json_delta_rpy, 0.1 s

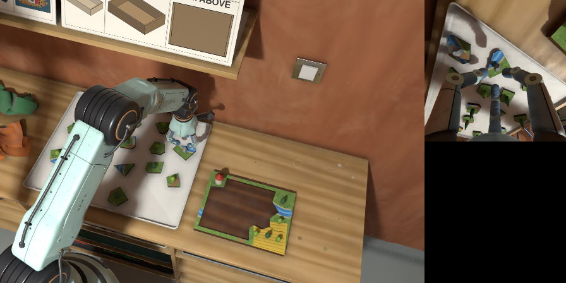R 564 -151 76, 0 0 -100, -100 -5 0, 30, tips 0 -23 146, 20 11 147, -20 11 146. Base. Camera -83 -381 1200, 51 10 -85, 27 -96 4

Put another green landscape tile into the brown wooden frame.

{"arm": {"position": {"x": -2.1, "y": -1.1, "z": -8.0}}}
